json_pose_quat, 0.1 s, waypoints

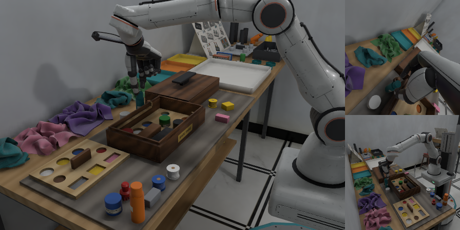R 715 -7 130, -1 0 -100, 18 -98 0, 24, tips 21 35 177, 22 99 178, 9 61 105, -14 57 94, -31 55 85. Camera 150 904 536, 38 -81 -44, -90 -43 1
{"arm": {"position": [0.715, -0.007, 0.130], "rotation": [0.002, -0.996, -0.088, 0.004], "gripper": 0.024, "thumb": [0.021, 0.035, 0.177], "index": [0.022, 0.099, 0.178], "middle": [0.009, 0.061, 0.105], "ring": [-0.014, 0.057, 0.094], "little": [-0.031, 0.055, 0.085]}}

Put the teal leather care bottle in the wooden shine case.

{"arm": {"position": [0.715, -0.007, 0.117], "rotation": [-0.002, -0.997, -0.072, -0.001], "thumb": [0.022, 0.035, 0.177], "index": [0.021, 0.098, 0.178], "middle": [0.009, 0.062, 0.106], "little": [-0.030, 0.055, 0.085]}}
